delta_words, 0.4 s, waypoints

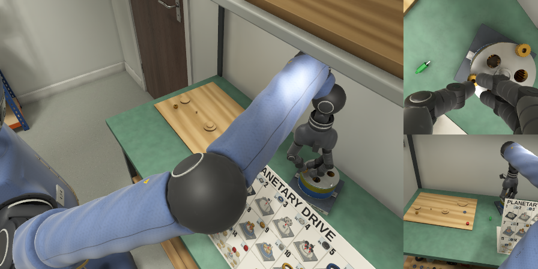R 299 727 579, 0 100 0, 97 0 -23, 3, tips 0 -5 174, 15 16 175, -15 25 178. Base. Camera 844, -1 71 71, 100 2 0

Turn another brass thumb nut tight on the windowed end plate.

R right 1 down 2 away 1 tipaway 0 close 1t500499500i500501500m500501500 B500500500
